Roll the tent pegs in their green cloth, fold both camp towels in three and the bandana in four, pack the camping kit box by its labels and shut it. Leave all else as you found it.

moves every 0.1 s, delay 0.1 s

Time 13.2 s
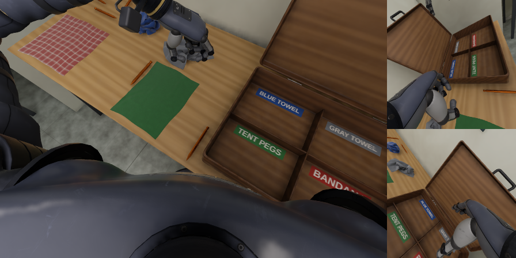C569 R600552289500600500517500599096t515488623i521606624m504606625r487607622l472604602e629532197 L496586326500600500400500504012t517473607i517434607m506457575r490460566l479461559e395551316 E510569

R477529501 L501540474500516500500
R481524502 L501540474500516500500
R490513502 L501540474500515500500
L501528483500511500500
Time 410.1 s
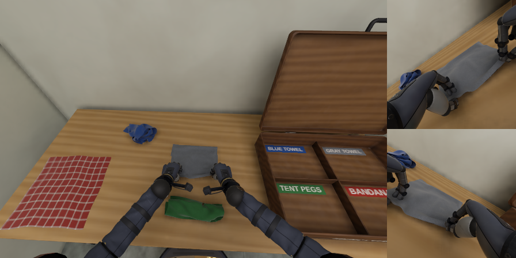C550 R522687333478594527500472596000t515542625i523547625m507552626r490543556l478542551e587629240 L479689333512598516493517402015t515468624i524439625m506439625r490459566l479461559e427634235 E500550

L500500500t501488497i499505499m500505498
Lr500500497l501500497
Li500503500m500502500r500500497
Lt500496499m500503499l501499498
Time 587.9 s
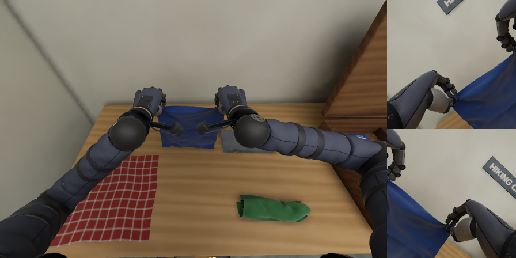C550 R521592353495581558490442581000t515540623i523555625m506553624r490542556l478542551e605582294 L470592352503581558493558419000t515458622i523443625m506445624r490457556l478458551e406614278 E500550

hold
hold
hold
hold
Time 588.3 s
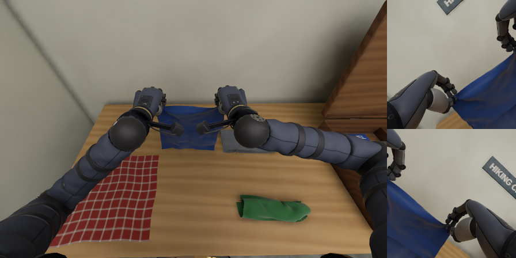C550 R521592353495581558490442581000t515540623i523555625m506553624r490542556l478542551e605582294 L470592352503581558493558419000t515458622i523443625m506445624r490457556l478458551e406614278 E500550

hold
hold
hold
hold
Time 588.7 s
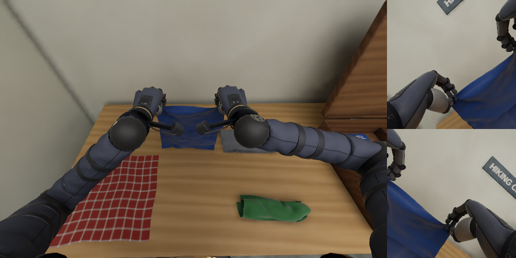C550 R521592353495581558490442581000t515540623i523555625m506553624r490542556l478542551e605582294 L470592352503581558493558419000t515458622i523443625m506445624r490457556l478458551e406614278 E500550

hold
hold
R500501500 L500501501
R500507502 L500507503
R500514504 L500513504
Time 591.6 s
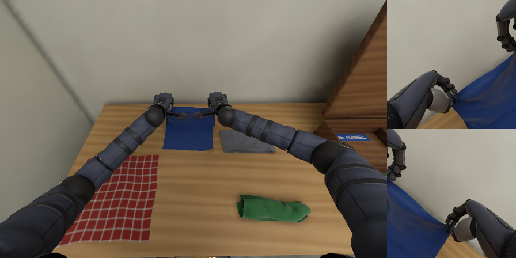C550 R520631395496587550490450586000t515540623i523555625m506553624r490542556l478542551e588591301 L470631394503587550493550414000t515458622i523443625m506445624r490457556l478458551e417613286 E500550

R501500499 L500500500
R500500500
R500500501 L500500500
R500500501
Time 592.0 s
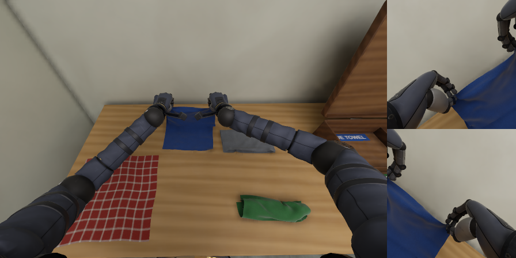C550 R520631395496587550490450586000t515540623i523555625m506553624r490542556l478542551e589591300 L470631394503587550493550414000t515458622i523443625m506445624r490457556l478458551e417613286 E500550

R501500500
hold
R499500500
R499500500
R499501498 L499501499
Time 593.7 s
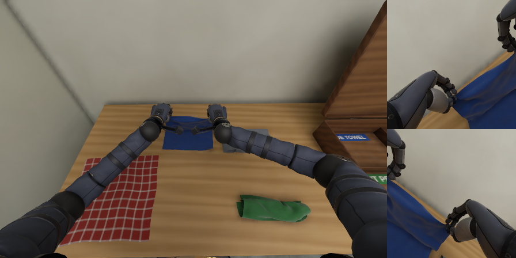C550 R518638381498585552494448585000t515540623i523555625m506553624r490542556l478542551e591598294 L468637382505585552489552415000t515458622i523443625m506445624r490457556l478458551e411618275 E500550

R499509485502500499500 L498510484501500500500
R498511484 L499511484501500500500
R498511484501500500500 L499511484502500500500
R499512485 L499511485
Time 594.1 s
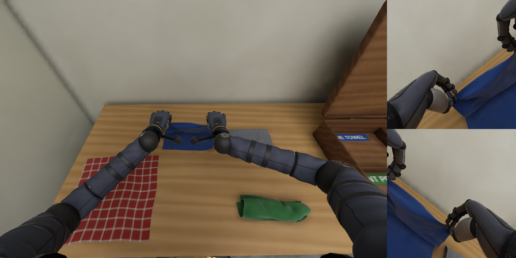C550 R518642374498584554493446584000t515540623i523555625m506553624r490542556l478542551e592602291 L467642375505584554489554417000t515458622i523443625m506445624r490457556l478458551e410621267 E500550

R499511488501500500500 L499511487
R499510489 L499510490e497503490
R499510490 L500510490501500500500e497503490
R499511490501500500500 L500510490
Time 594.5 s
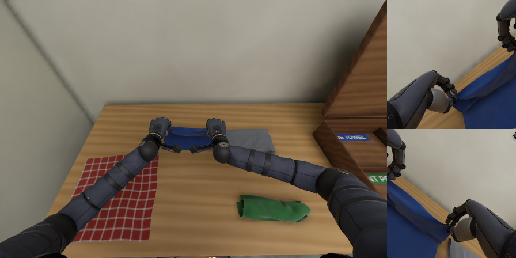C550 R517647369498584555493445584000t515540623i523555625m506553624r490542556l478542551e592605287 L467646370505583555489555417000t515458622i523443625m506445624r490457556l478458551e409623262 E500550

R499510490 L499511489
R499511488501500500500e501504495 L499511489501500500500
R500513488 L500514488
R500516488501500500500 L500516488501500500500
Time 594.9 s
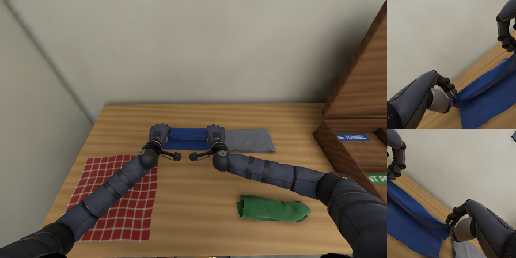C550 R517652364498583556493444583000t515540623i523555625m506553624r490542556l478542551e593607285 L467652365505583556489556418000t515458622i523443625m506445624r490457556l478458551e409625257 E500550

R500517488 L500516488501500500500
R500512491501500500500 L501512491501500500500
L500506496
R500501499
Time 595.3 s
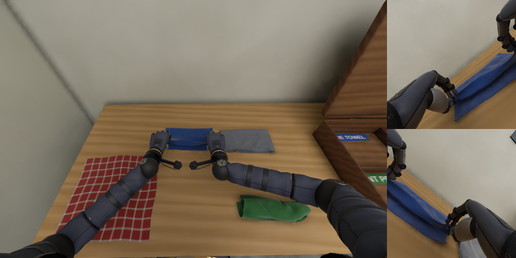C550 R517657361498582557493443582000t515540623i523555625m506553624r490542556l478542551e592610282 L467657362505582557489557419000t515458622i523443625m506445624r490457556l478458551e411627252 E500550

L499500500
R499500500
hold
hold
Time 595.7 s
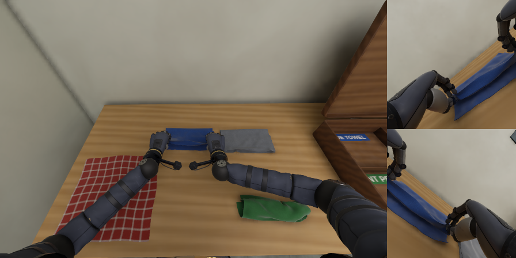C550 R517657361498582557493443582000t515540623i523555625m506553624r490542556l478542551e592610282 L467657362505582557489557418000t515458622i523443625m506445624r490457556l478458551e411627252 E500550

R500501500 L500501499
R500505497499500500500 L500505497499500500500
R500510493498500500500 L500510494
R500512491498500500500 L500512491498500500500
R500511492498500500500 L499511492498500500500
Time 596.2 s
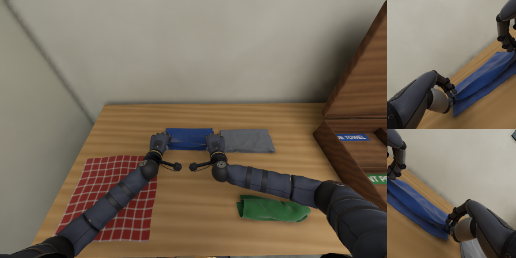C550 R517660359498583555493445583000t515540623i523555625m506553624r490542556l478542551e592611281 L467660360505583556489556418000t515458622i523443625m506445624r490457556l478458551e411628249 E500550

R500506495 L499506495
L500502498499500500500
hold
R500500500
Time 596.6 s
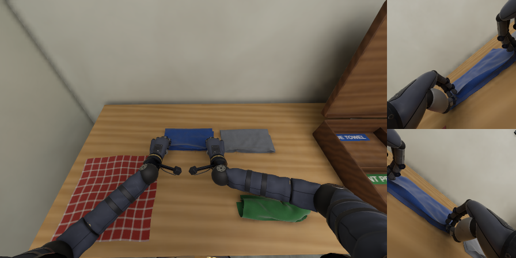C550 R517662357498584554493446584000t515540623i523555625m506553624r490542556l478542551e592612280 L467662358505584554489554417000t515458622i523443625m506445624r490457556l478458551e411628249 E500550

Ri499495498r500501500
R500499501t501504499i499498499m500499499r500500501l500499501 L500499501t501498499i500501499m500501499r500501502l501501501
R500498502t500496501i500505500m500506501r500498506l501499503e501496504 L500498502t500506501i501496500m501495500r500501503l501501503
R500498501t500489501i500510500m500511501r500498505l500499505 L500498501t500512502i501492501m501490501r500502508l501503506
Rt499488502m500511501r500498507l500499504 Lt499513502r500501505l501502507
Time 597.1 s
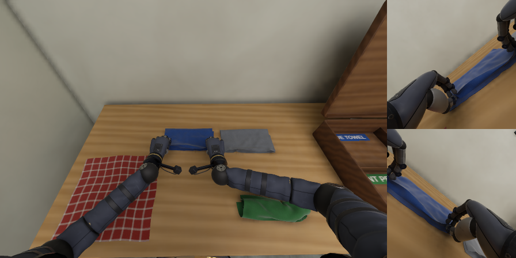C550 R517662357498584554493446584003t516539623i523557625m506557625r490541560l478541553e592611281 L467662358505584554489554417004t516461622i523441624m506442624r490458558l479459553e411628249 E500550

R500499500 Li500495501
Rr500500504l500500502 L500500500r500500502l500500502
Rt500499500 Lt500501500l500500501
Rl500500502 Lr500500502
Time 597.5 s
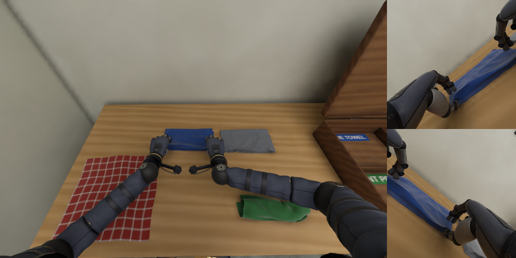C550 R517661357498584554493446584022t515528625i523565625m506566625r490540565l478540557e592611281 L467661358505584554489554417022t515472624i524435626m507435625r490459564l479461559e411628249 E500550

R500499497 L500499497
R500497490 L500497490r500501501
R500496484l501500501 L500495484r500501501
R500495482 L500494482e492499489
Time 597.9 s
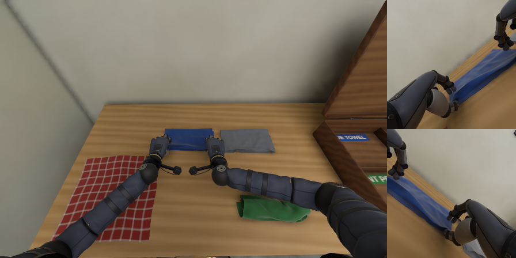C550 R517661354498584554493446584022t515529625i523565625m506566625r490540566l478540558e593611279 L466661355505584554489554416022t515472624i524435626m507435625r490459565l479461559e410628246 E500550

R500493485 L500493485
R500489490l500499501 L500489490
R500486494 L501486493
R500485495 L501485494
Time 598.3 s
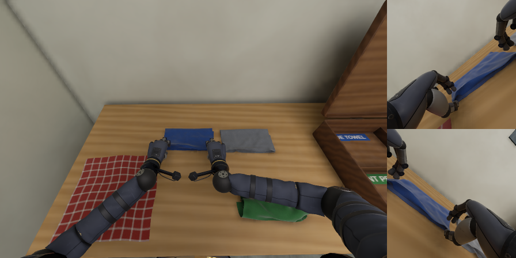C550 R517656349498584554493446584022t515529625i523565625m506566625r490540566l479539559e596611278 L467656350505584554489554417022t515472624i524435626m507435625r490460566l479461559e407627244 E500550

R500484494e506494503 L500484495
R500484494 L500484495
R500487496 L500487496
R500494498
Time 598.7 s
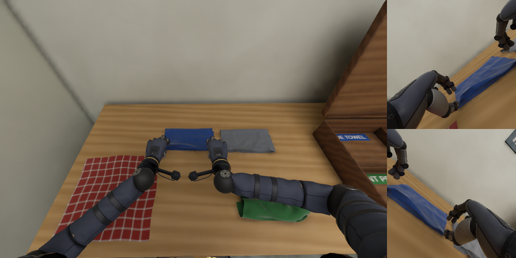C550 R517650346498584554493446584022t515529625i523565625m506566625r490540566l478539560e597609278 L467649348505584554489554417022t515472624i524435626m507435625r490460566l479461559e404625244 E500550

hold
R500500500 L500500500
hold
R500499496498502501500t500492500i500508500m500507500 L500499501499503501500t500508500i500492499m500492500
R501499488494506502500t500484500i500516500m500515500 L499498505495508502500t500516500i500484499m500483500
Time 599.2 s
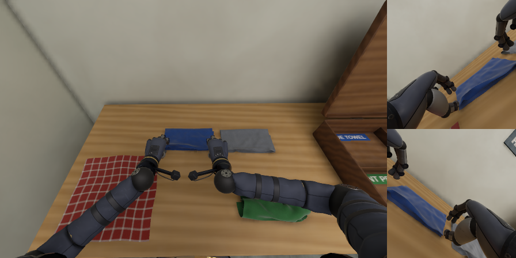C550 R517649346498584554494446584023t515528625i523565625m506566625r490540566l478539560e597609278 L467649347505584554489554416023t515472624i524434626m507435625r490460566l479461559e403625244 E500550

R501498482491509502500t500484500i500516500m500515500 L498498508492512504500t500515500i500485500
R502498481491511502500i500509500 L498498509491513504500
R502498481491511502500 L498498508490513504500
R502498480490511503500e490507499 L498497508491513504500
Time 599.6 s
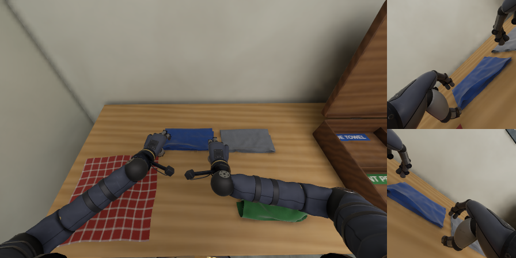C550 R518648338502590543508457590055t515512625i523582625m506582625r490540566l478539560e594613276 L467648350508590542471543414054t515488624i524418625m507418625r490460566l479461559e393615257 E500550

R502498481490511503500e490506500 L498497508491513504500
R502498481490511502500 L498498508490513504500
R502498481490511502500 L498498508490513504500
R502499481491511502500 L499498508491513504500
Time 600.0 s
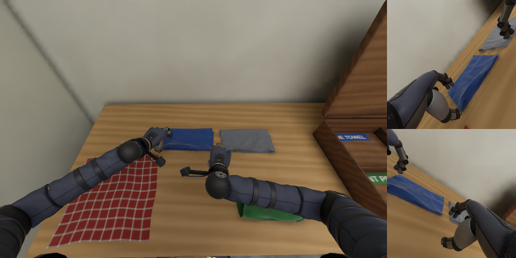C550 R519647329504596528525472593056t515511625i523582625m506583625r490540566l478539560e590616275 L466648353509596528452528417056t515489624i524418625m507418625r490460566l479461559e387604270 E500550

R502498481491511502500 L499498508491513504500
R503498481490511502500 L499498508491513504500
R502499482491510502500 L499497508491512503500e501477523
R501499484492508502500 L500498507492511503500
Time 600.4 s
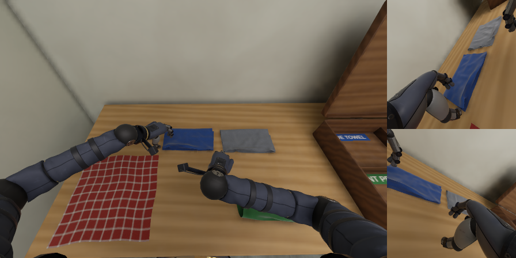C550 R520647320504599514541486590056t515511625i523582625m506583625r490540566l478539560e585620273 L465647356506599513435514425056t515489624i524418625m507418625r490460566l479461559e386593280 E500550

R498497487493507502500e474526466 L500498506493510503500
R501499490495506501500e467533450 L501499503495507502500
R504501493e481518468 L500498501
R503500498500501499500
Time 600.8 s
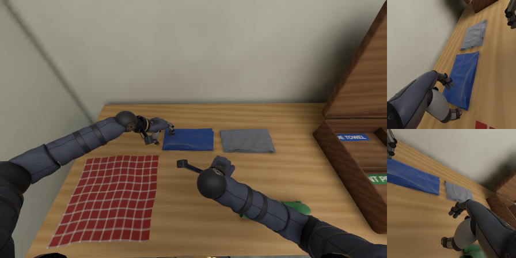C550 R521647314502600504550495587056t515511625i523582625m506583625r490540566l478539560e576629259 L465647358504600504426505433056t515489624i524418625m507418625r490460566l479461559e388590285 E500550

L500500500
hold
hold
hold
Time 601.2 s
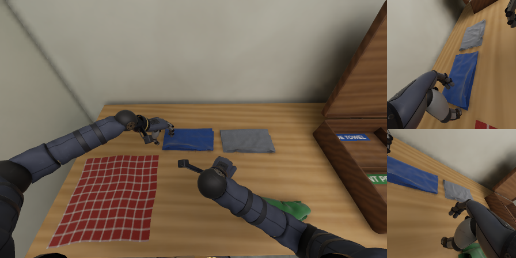C550 R521647314503600504550495587056t515511625i523582625m506583625r490540566l478539560e575629259 L465646358504600504426505433056t515489624i524418625m507418625r490460566l479461559e388590285 E500550

R499500499
R498500500 L499500500
hold
R500500500
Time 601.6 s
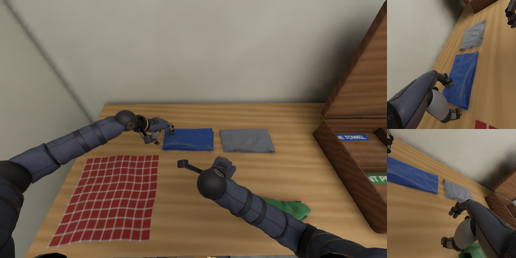C550 R520646314503600505550495587056t515511625i523582625m506583625r490540566l478539560e575629259 L464646358504600504426505433056t515489624i524418625m507418625r490460566l479461559e388590285 E500550

hold
hold
B500500506
B500500516
B500500529
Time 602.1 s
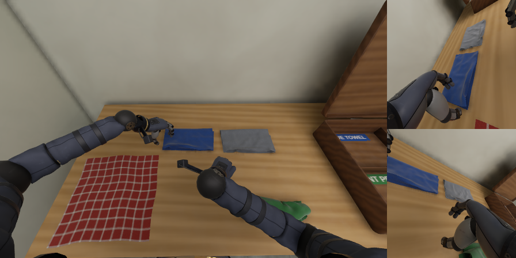C550 R520647314503600505550495587056t515511625i523582625m506583625r490540566l478539560e575629259 L464646358504600504426505433056t515489624i524418625m507418625r490460566l479461559e387590284 E500550

L498500500 B500500541
R498500500 B500500552
B500500560
L499500499 B500500566
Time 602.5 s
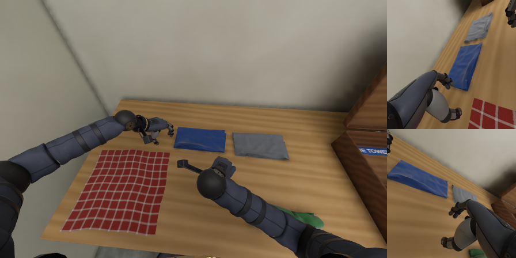C550 R520647314503600505550495587056t515511625i523582625m506583625r490540566l478539560e574629261 L464646358504600504426505433056t515489624i524418625m507418625r490460566l479461559e386590282 E500550

B500500571
B500500575
B500500577
B500500576
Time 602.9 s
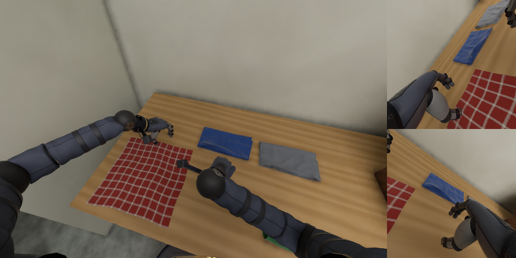C550 R520647314503600505550495587056t515511625i523582625m506583625r490540566l478539560e574629261 L464647358504600504426505433056t515489624i524418625m507418625r490460566l479461559e386590281 E500550

B500500573
B500500568
B500500562
B500500554
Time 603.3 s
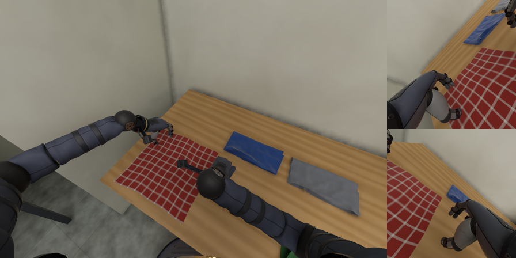C550 R520647314503600505550495587056t515511625i523582625m506583625r490540566l478539560e574629261 L464647358504600504426506433056t515489624i524418625m507418625r490460566l479461559e386590282 E500550

B500500544
L501499500 B500500533
B500500522
L502500500 B500500510
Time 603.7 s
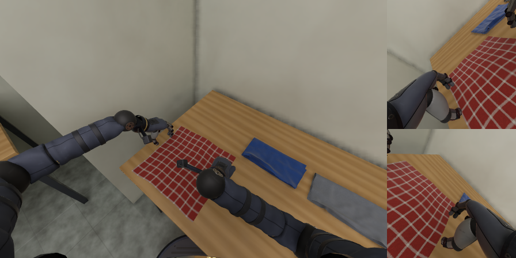C550 R520647314503600505550495587056t515511625i523582625m506583625r490540566l478539560e575629259 L464646358504600504426506433056t515489624i524418625m507418625r490460566l479461559e388590284 E500550

R502500500 L502500501
hold
hold
hold
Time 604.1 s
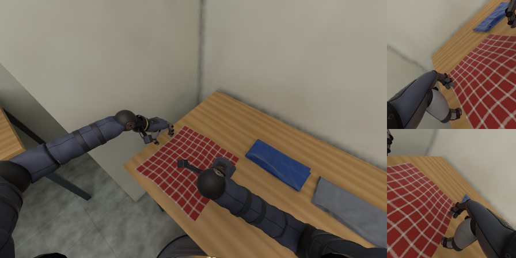C550 R520647314503600505550495587056t515511625i523582625m506583625r490540566l478539560e575629259 L464646358504600504426505433056t515489624i524418625m507418625r490460566l479461559e388590285 E500550

hold
R502513500499501500500 L501513500499498501500
R504526500499502501500 L501527501499496501500
R504531501499503501500 L502532501499495501500
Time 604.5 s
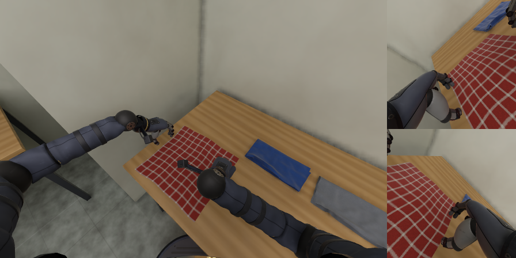C550 R521651314503600504551495586056t515511625i523582625m506583625r490540566l478539560e576630256 L465650358503600503427504431056t515489624i524418625m507418625r490460566l479461559e390593285 E500550

R504529501499503501500 L502529502499495501500
R502522500 L501523501
R501515499 L500515500
R500512500e503499499 L500511499
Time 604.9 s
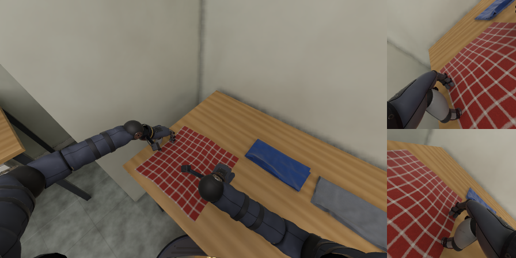C550 R522662315502600502553497584056t515511625i523582625m506583625r490540566l478539560e577630252 L465662359502600502431503428056t515489624i524418625m507418625r490460566l479461559e393597284 E500550

R500510500 L500510499
R500506500 L500506500
Rt501501500
hold
